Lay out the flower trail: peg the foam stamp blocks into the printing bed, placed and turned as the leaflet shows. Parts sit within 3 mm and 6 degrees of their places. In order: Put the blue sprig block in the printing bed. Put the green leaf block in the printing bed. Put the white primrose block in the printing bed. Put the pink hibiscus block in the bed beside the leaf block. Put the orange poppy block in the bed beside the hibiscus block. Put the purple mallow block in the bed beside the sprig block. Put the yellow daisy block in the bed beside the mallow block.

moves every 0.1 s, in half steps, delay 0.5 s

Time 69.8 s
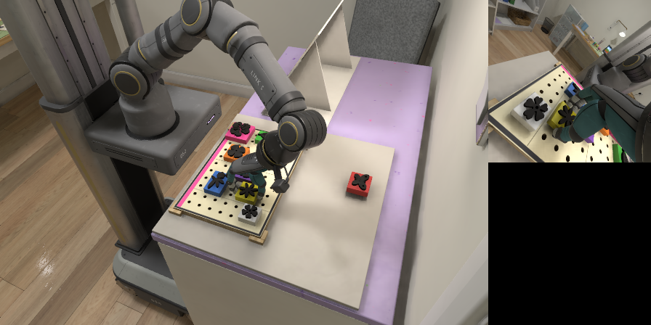C545 R489641374500600500409500541040t512512605i518564605m503565605e474569428

Rt501498500
hold
R498494499
R500472500
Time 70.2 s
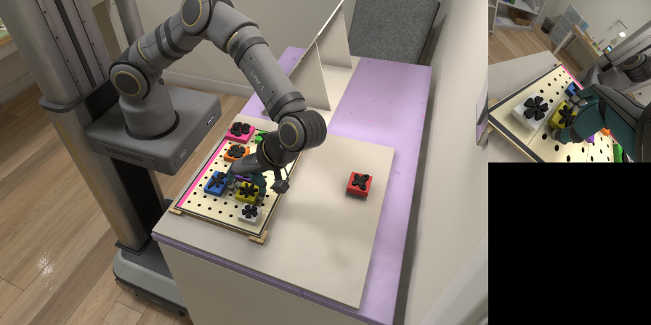C545 R489641374500600500409500541045t512509605i518567605m503567605e474569428

R503448500
R502434501
R496434502
R484428505
R469418509
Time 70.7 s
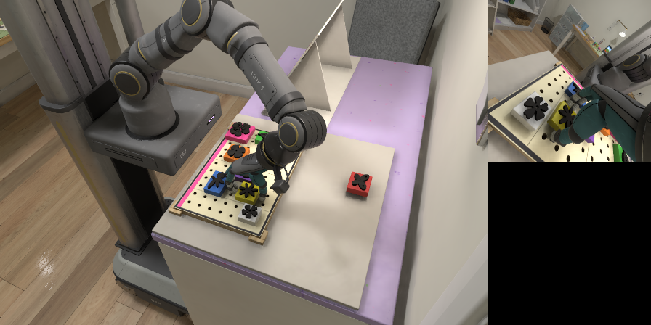C545 R489641374500600500409500541053t513506605i518571605m503572605e474569428

R451410516
R439412523
R437426526500500500500
R444446523
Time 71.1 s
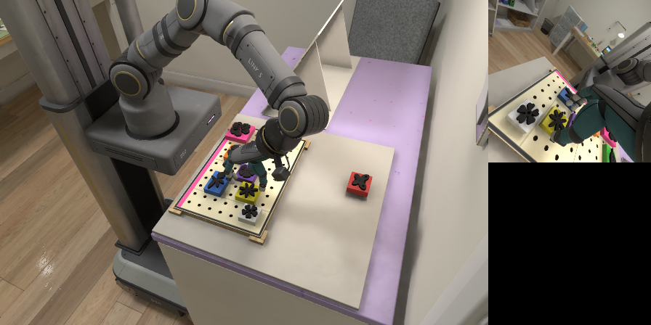C545 R489632374500600500409500541053t513506605i518571605m503572605e472566429

R461468516
hold
hold
hold
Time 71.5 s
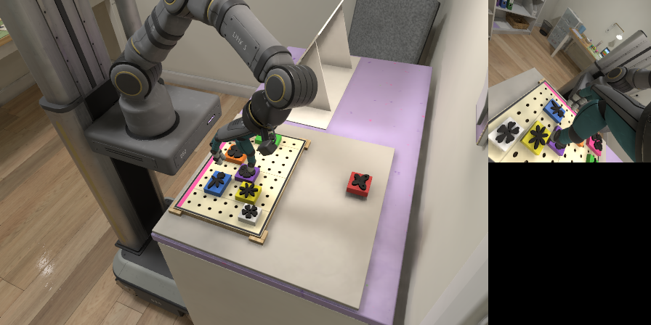C545 R483619377500600500409500541053t513506605i518571605m503572605e465558432

hold
hold
hold
hold
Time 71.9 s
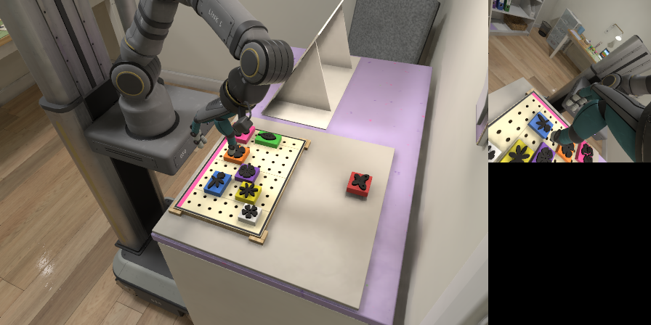C545 R475612380501600500409501541053t513506605i518571605m503572605e458552436

hold
hold
hold
hold
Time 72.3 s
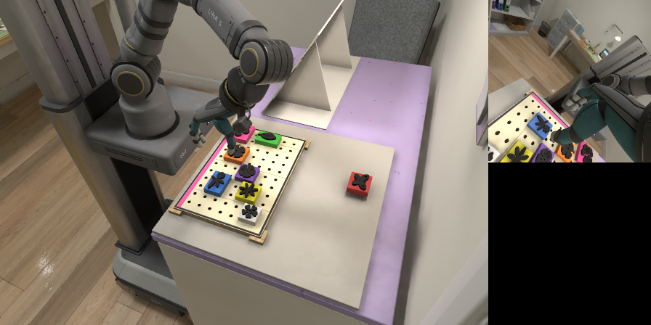C545 R475612380500600500409500541053t513506605i518571605m503572605e458552436

hold
hold
hold
hold
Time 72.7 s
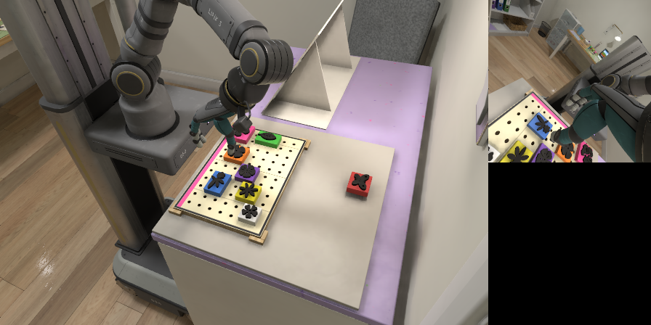C545 R475612380500600500409500541053t513506605i518571605m503572605e458552436

done
